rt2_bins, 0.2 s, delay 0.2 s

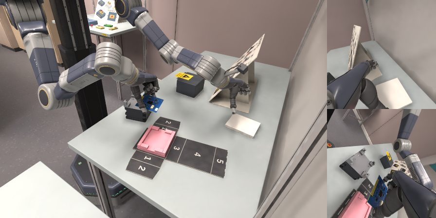R 490 7 143, 31 21 -93, -50 87 3, 55, tips 15 -1 125, 15 93 126, 6 44 64, -10 42 57, -22 42 52. L 692 320 108, 47 18 -86, 19 -98 -10, 96, tips 15 28 114, 21 -121 114, 4 -121 116, -13 -122 112, -28 -115 94. Base. Camera 945 -348 527, -59 56 -58, 67 74 3

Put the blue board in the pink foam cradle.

0 143 123 100 126 133 125 150 128 128 128 128 128 128 128 128 128 128 128 128 128 128 128 128 128 128 128 128 128 0 128 128 128 128 128 128 128 128 128 128 128 128 128 128 128 128 128 128
